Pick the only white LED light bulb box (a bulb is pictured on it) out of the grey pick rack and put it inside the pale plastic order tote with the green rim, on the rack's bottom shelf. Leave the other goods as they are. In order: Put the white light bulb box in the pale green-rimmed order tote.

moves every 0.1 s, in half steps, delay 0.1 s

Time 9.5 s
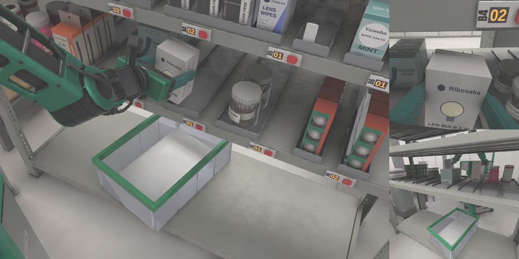C545 R494631440545538581584514447083e413528344

R453554417498524544500
R460576430498526548500
R469592443496526547500e506502505
R473604457495526549500e531514505
R475612465495526549500e549522510
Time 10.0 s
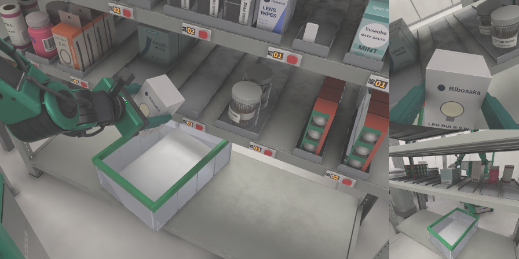C545 R481649420543558570556543430083e405524343

R480614478495526545500e564530515
R483618485495526545500
R485616494496526543500
R488614501496524543500
R492612512497524541500
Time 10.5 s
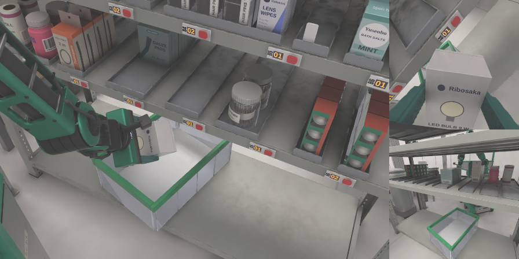C545 R476680416530575559518557420083e422533343

R495610518497522541500e592572541
R497608528497522541500e590578544
R500602534496522538500e583582549
R503602542496524538500e580588555
R506600546498524539500
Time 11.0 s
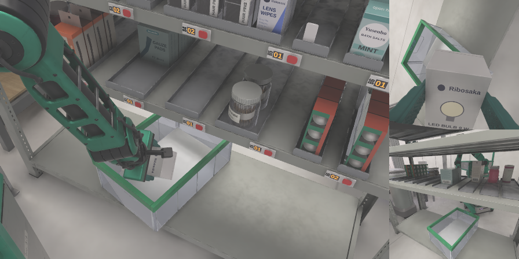C545 R475709423512584553480554418083e445552349

R508596549498522539500
R509594552498522539500
R507590556497522537500
R508592558497522537500e554616544
R508588558499522538500
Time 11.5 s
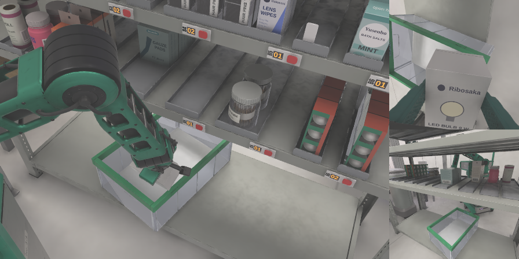C545 R477734438491586550446538425083e462578360

R510588559499524538500
R509584561499522538500
R511584562499522538500
R510580559498522535500
R509568552499520529500
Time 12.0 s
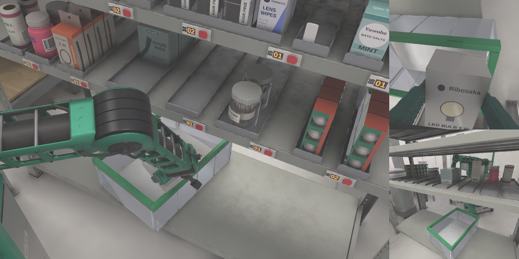C545 R479758454471581551423512437083e472611366

R508550538501514521500
R505530525502510514500
R503512511
R501504503
hold
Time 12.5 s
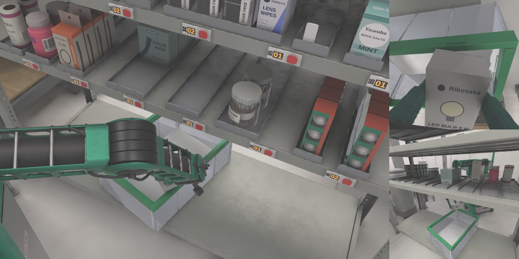C545 R481768461465576554416500445083e473632369

hold
hold
hold
R500496500
hold
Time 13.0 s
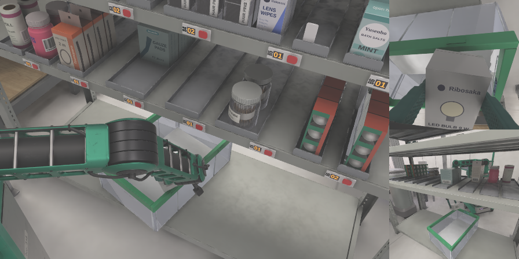C545 R481768461465577554416500445083e473632369

R500496500
hold
hold
hold
R485498517
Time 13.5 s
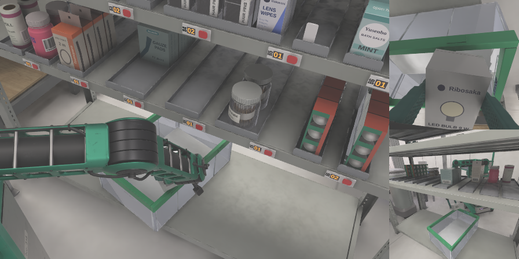C545 R480768462465577554416501445083e473632369

R468498535502498501500
R451508556504498502500
R444522565504498505500
R442544573
R451560574500500500500
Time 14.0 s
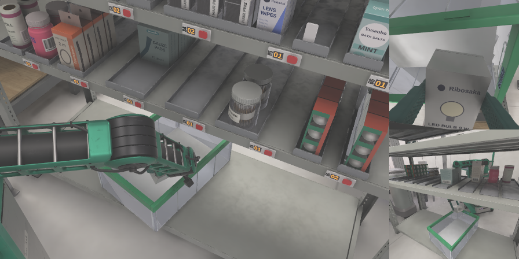C545 R471770472463575555417500444083e472635376

R462574566497502496500
R472584562494504495500
R480590557492508494500
R486596553488508492500
R492600546483510489500
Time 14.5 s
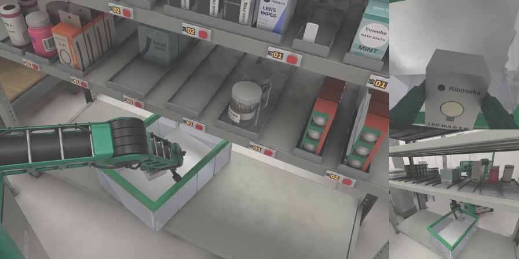C545 R461793491466578552416499446083e464654393

R492602541478512486500
R490600533474516484500
R488592523473518482500
R490576511477516484500
R489566503481512488500
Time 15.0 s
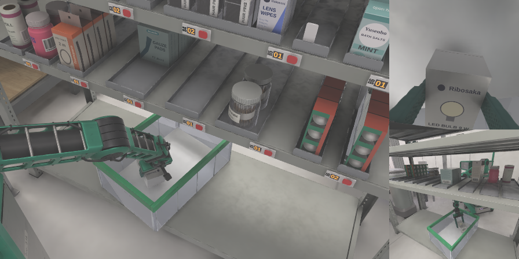C545 R459819501481591537410499457083e447672413

R493546501488506492500
R496530500
R501512498
hold
hold
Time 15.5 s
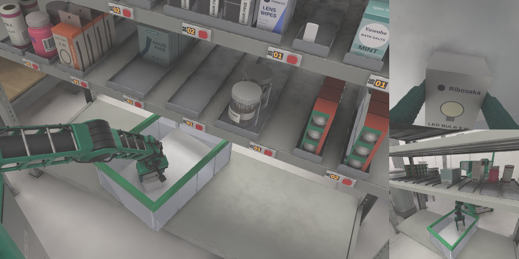C545 R458829501487594531408500460083e435682420

hold
R498498499502500501540
R498498499502500501540
R498496499500500500540
R499496497500500500540
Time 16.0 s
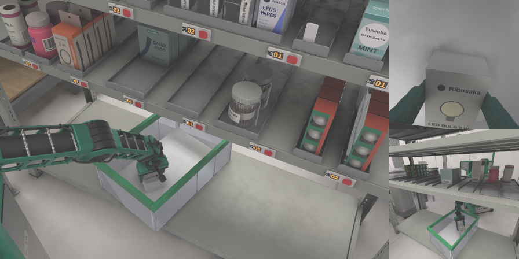C545 R458829501487594531408500460083e435683420

R499498497500500500536
hold
R496496498
hold
R499484497504500502500
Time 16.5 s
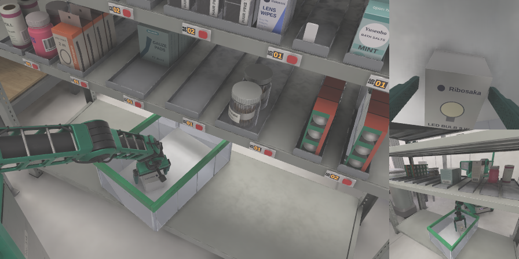C545 R458829501487594531408500460127e435683421

R501464494507498504500
R504436493512492506500
R502412492521488511500
R507398486524486515500
R515392472526486516500
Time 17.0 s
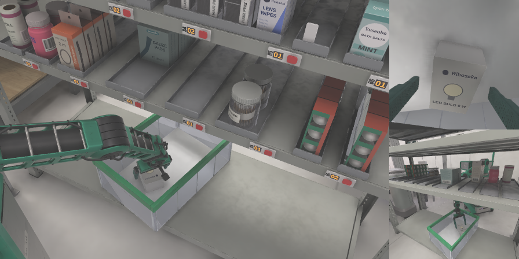C545 R458815500480589541411500455127e447671414

R523398456522486514500
R533408441517490511500
R537418433512492508500
R543422425508496506500
R542428423506496505500
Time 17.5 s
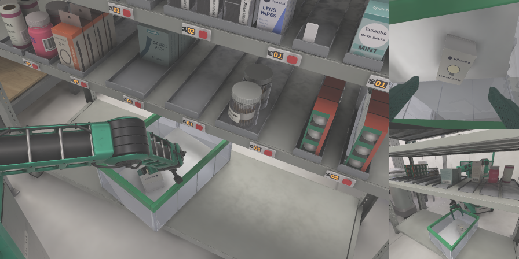C545 R466791486469580551415501447127e464653393

R546432420504496505500
R545442422503496504500
R545452426504498502500
R539464437503498504500
R528478454503498504500
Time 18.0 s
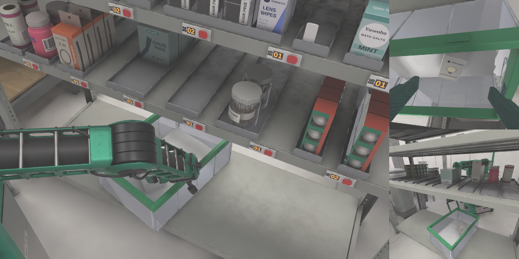C545 R478776466466577554416501446127e472639375

R516488474
hold
hold
hold
hold
